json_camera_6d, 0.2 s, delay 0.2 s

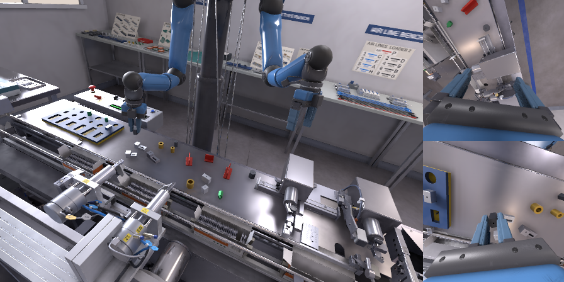R -349 -56 941, -16 82 55, 99 11 12, 20. L 315 -57 733, -10 91 40, 81 -16 57, 94. Base. Camera 1523, 12 -81 -58
{"right": {"position": [-0.349, -0.056, 0.941], "rotation": [-0.034, -0.566, 0.824, 0.987, 0.113, 0.118], "gripper": 0.020}, "left": {"position": [0.315, -0.057, 0.733], "rotation": [-0.585, -0.375, 0.720, 0.805, -0.161, 0.570], "gripper": 0.094}, "base": [0.000, 0.000, 0.000]}

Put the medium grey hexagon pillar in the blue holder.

{"right": {"position": [-0.442, -0.088, 0.967], "rotation": [-0.050, -0.581, 0.812, 0.979, 0.131, 0.154], "gripper": 0.000}, "left": {"position": [0.315, -0.057, 0.733], "rotation": [-0.585, -0.375, 0.719, 0.805, -0.162, 0.570], "gripper": 0.094}, "base": [0.000, 0.000, 0.000]}
